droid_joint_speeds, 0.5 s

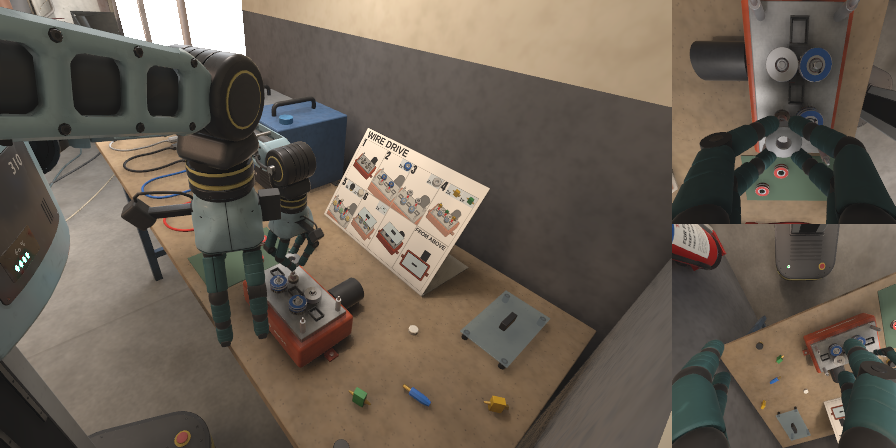R joints -19 147 40 117 -39 74 139, 380 -159 1150, 0 0 -100, 0 100 0, 112, tips 19 -66 131, 19 66 131, -19 66 131, -19 -66 131. L joints 84 28 -89 91 -95 89 -94, 489 81 962, -1 1 -100, -92 -39 0, 8, tips 19 12 129, 19 -12 130, -19 -15 130, -19 15 130. Torso joints 730. Base. Camera 388 -466 1456, 27 76 -58, 95 -29 6

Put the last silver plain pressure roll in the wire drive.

[0.00, 0.00, 0.00, 0.00, 0.00, 0.00, 0.00, 0.00, 0.000, 0.000, 0.000, 0.000, 0.000, 0.000, 0.000, 0.000, 0.000, 0.000, 0.000, 0.000, -0.05, -0.01, -0.04, -0.03, -0.05, -0.06, -0.01, 1.00, -0.001, 0.004, 0.003, 0.000, -0.004, 0.003, 0.000, -0.004, 0.002, 0.000, 0.004, 0.002, 0.000, 0.000, 0.000, 0.000]
